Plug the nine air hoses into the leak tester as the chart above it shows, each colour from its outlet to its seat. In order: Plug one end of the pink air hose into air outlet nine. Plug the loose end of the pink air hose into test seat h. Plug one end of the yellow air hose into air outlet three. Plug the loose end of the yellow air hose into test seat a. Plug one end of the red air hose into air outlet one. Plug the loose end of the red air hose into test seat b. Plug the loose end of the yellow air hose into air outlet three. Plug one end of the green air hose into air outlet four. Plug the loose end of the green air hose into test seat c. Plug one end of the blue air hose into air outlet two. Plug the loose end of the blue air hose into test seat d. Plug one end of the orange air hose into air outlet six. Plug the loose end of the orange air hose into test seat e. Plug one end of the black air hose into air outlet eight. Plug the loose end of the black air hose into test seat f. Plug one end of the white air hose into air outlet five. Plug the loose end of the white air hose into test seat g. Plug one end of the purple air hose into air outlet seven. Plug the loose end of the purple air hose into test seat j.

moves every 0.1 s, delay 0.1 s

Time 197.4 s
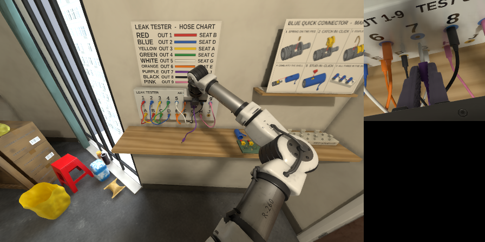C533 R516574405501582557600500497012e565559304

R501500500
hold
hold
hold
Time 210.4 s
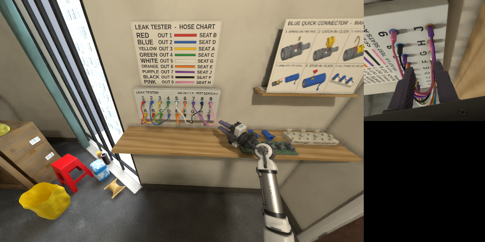C533 R550590382446504584514599504027e571638259

R482471475501499467540
R477466486501499467540
R472463494501500467540
R470461498501500467540
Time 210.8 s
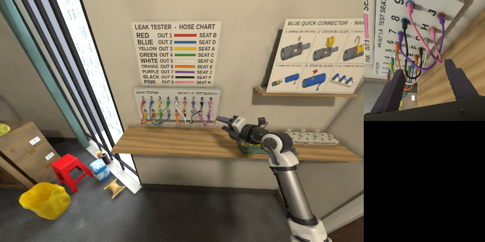C533 R545579371452525584555583506057e583620254

R467461500502500467531
R465461499502500467500
R463460498501500468500
R462461498501500469500
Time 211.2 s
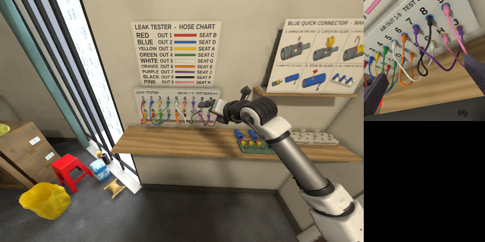C533 R532562370470543585588546508110e589587261

R461462498502500470500
R461465497502500471500
R468472497502501477500
R478481498501501485500e482468515
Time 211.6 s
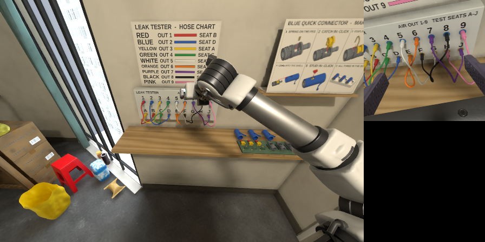C533 R513544369495550587600495508110e582553271

R490491499500500493500e491489512
hold
R500500500
hold
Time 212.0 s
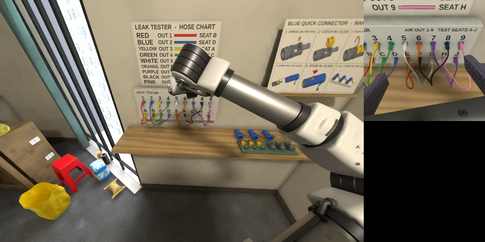C533 R507539368503549587598481508110e577545275

hold
hold
hold
hold
